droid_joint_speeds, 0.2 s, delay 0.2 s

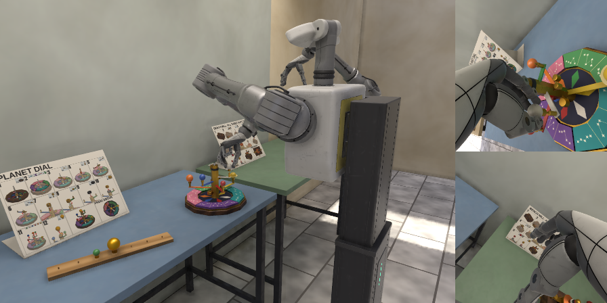R joints -8 90 58 122 98 -100 31, 408 -526 521, 0 0 -100, 100 0 0, 104, tips 9 -10 133, 25 112 135, 7 113 135, -11 113 131. L joints 109 6 -103 102 91 -97 135, 494 -85 183, -19 37 -91, -88 -48 -1, 18, tips 16 -32 135, 27 -66 136, 7 -66 135, -11 -46 60. Torso joints 790. Base. Camera -329 1010 611, 58 -77 -26, -80 -60 -1

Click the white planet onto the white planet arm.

[0.00, 0.00, 0.00, 0.00, 0.00, 0.00, 0.00, 0.00, 0.000, 0.000, 0.000, 0.000, 0.000, 0.000, 0.000, 0.000, 0.000, 0.000, 0.000, 0.000, -0.04, -0.03, -0.03, -0.03, -0.03, 0.02, 0.00, 0.97, 0.000, 0.000, 0.000, 0.000, 0.000, 0.000, 0.000, 0.000, 0.000, 0.000, 0.000, 0.000, 0.000, 0.000, 0.000, 0.00]
